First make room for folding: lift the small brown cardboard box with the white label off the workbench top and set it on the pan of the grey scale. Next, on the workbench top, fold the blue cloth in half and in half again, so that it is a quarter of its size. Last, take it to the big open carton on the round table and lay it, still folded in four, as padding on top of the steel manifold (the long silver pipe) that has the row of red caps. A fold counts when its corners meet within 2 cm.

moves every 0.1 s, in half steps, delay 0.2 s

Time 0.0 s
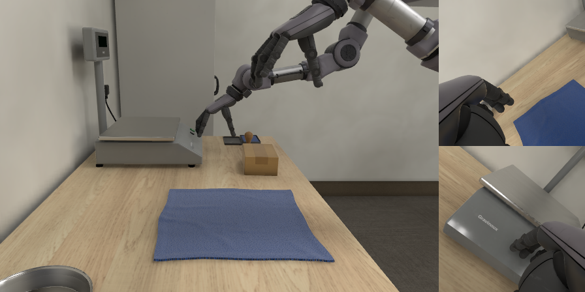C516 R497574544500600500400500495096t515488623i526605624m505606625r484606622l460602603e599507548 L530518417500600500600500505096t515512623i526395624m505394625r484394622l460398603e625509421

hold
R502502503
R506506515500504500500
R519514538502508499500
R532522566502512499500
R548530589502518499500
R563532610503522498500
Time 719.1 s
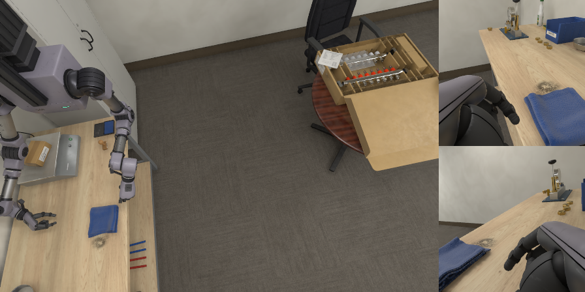C563 R237830308572566522540486409019t515522624i522569625m505544574r489540566l473538559e206764386 L336816335447585495485496599018t515477624i523430625m505457574r489460566l473463560e340774441

R591500547496516509500t500501500i500499500m500499500r500500501l500501500 L459532480486516508500t500500501i500500501
R591498543496516509500t500502500i500498500 L459530477486516508500t500496499i499505499m500500499r500500499
R592498545497518511500t500499501i500502501m500500501l500500501 L457530476487516510500t500500501i500501500m500501500r500501500l500500501
R591502543497516511500 L457534481489514509500t500501500r500500501
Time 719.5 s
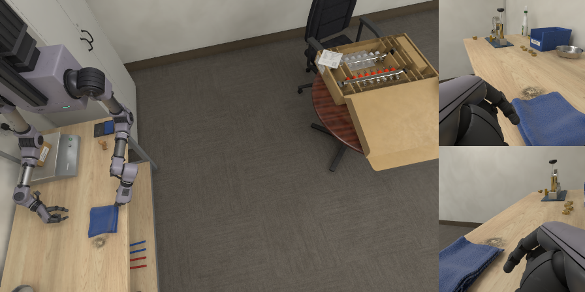C563 R254829316569571512531486406016t515524624i522567625m505543574r489540566l473538559e214772406 L328822331442581493495505600018t515476625i523430626m505456574r489460566l473463559e339774438

R592506540496514509500 L461540483490512506500m500500501r500500501
R592516533497512506500i500501500 L460546486491510505500
R588530522 L466548492
R573534512499502503500 L472544495
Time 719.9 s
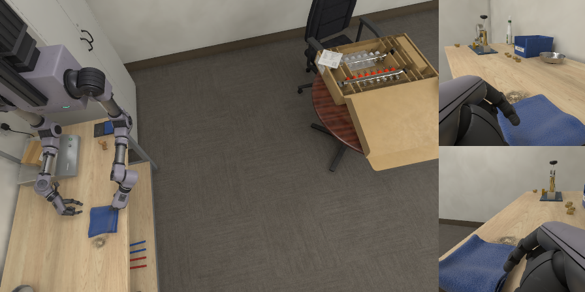C563 R272830324565576503521486403017t515523625i522569626m505543575r489540566l473538560e234775422 L319829327437578493505513599017t515476625i522431625m505457574r489460566l473463560e338775432

R542522506 L483526498
hold
hold
hold
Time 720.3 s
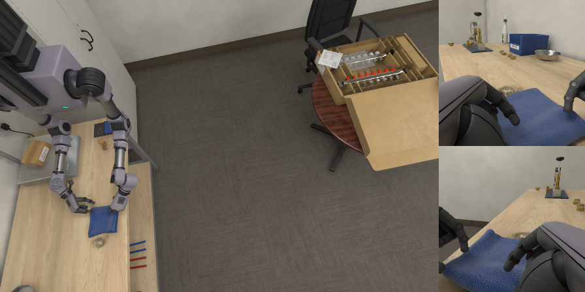C563 R285836326564577502519486403018t515523625i522569626m505544575r489540566l473538560e249774424 L315836326437577493506514599017t515476624i522431625m505457574r489460566l473463560e336775428

hold
hold
R499500498
L501500502
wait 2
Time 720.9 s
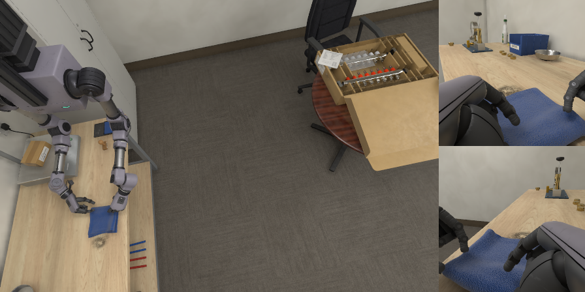C563 R284836326564577502519486403018t515523625i522569626m505544575r489540566l473538560e249774424 L315836326437577493506514599017t515476624i522431625m505457574r489460566l473463560e336775428

hold
R500516500503500501500 L502516503503502501500
R500530500 L503530510
R500534500503502501500 L502534508503500501500
R498528501 L500528504
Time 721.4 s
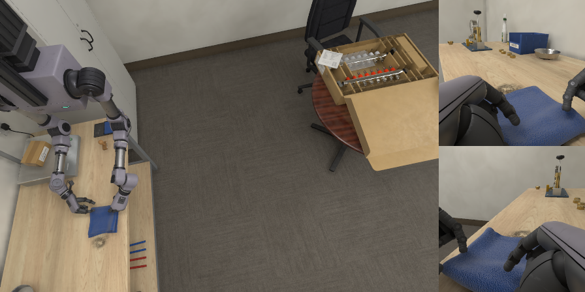C563 R284838326564577503519487403018t515523625i522569626m505544575r489540566l473538560e249774424 L315838327436577494507513599017t515476624i522431625m505457574r489460566l473463560e336775428

R498522501 L500522500
R499516498 L502516499
R500512500 L500512500
R500508500 L498508501
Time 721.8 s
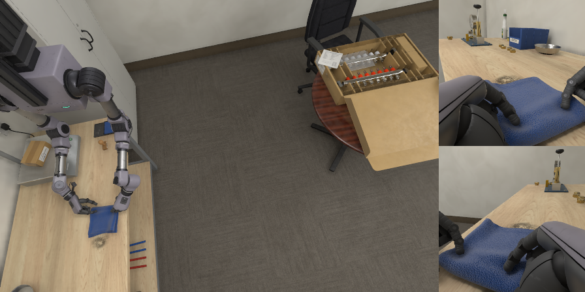C563 R284843326564577503518488402018t515523625i522569626m505544575r489540566l473538560e247774421 L315843328436577495506512599018t515476624i522431625m505457574r489460566l473463560e338775426

L500504500
L500502500
hold
hold
R500502500
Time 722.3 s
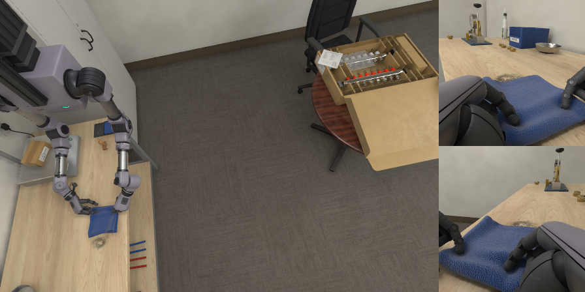C563 R284844326564577502518488402018t515523625i522569626m505544575r489540566l473538560e247774420 L315845328436577495506512599017t515476624i522431625m505457574r489460566l473463560e339775425

Rt500504500i500497500 Lt500498500i500501500
R499502498497498499500t500507500i500494500 L499502498497500499500t500494500i500504500
R501502497t500507500 L498502497495500498500
R500502496495498498500t500506500i500494500 L497502495493500499500t500495500i500504500
R502502495491500500500t500506499i500493499 L499502494491500500500t500496500i500504500
R500502496488500500500t500506499i500493499 L499502494490500499500t499496500i499504500
